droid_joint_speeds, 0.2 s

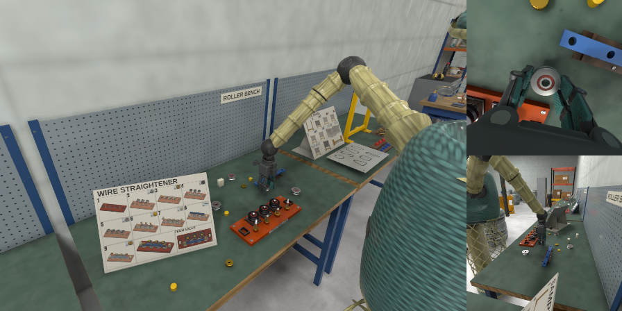R joints 128 50 13 110 -77 -41 58, 637 -454 49, 0 0 -100, -35 -94 1, 49. Torso joints 774. Base. Camera 290 603 808, 41 -79 -46, -88 -47 2

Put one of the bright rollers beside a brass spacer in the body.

[0.52, 0.07, -0.14, 0.34, 0.03, -0.23, 0.08, 0.63, -0.003, 0.000, 0.000, 0.00]
